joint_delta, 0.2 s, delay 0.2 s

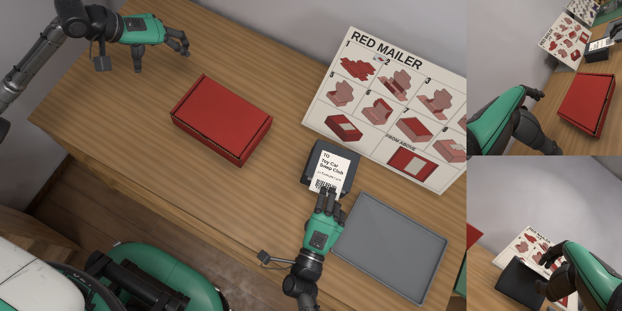R joints 37 73 -77 102 97 56 -29, 534 -317 80, 88 11 -47, 46 6 89, 29, tips 15 26 124, 24 69 126, 6 71 125, -10 40 66, -21 39 60. L joints 58 38 -29 97 63 -79 -5, 587 161 247, 11 -9 -99, -76 63 -14, 96, tips 15 12 123, 24 -106 124, 6 -106 125, -10 -40 66, -21 -39 60. Torso joints 251. Base. Camera 234 -216 960, 30 16 -94, 49 -87 2

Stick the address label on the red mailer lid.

R508483506481502486500501t500499500i500500500m500499500r500500500l500500500 Lt500500500i500500500m500500500r500500500l500500500
